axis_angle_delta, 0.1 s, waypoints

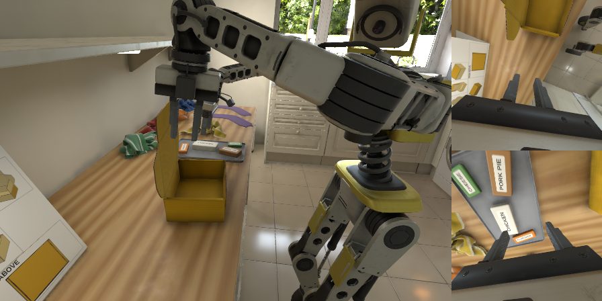R 509 -311 126, 16 -4 -99, 18 98 -1, 75. L 519 242 306, 11 0 -99, -99 1 -11, 30. Base. Camera 448 740 487, -2 -92 -40, -100 1 2

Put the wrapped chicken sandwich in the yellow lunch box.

right position: 0.7 -6.1 -2.2; rotation: 0.03 -0.21 -0.98 1.3; gripper: 7.8
left rotation: 0.23 -0.11 -0.97 0.3
base: 0.0 0.0 0.0
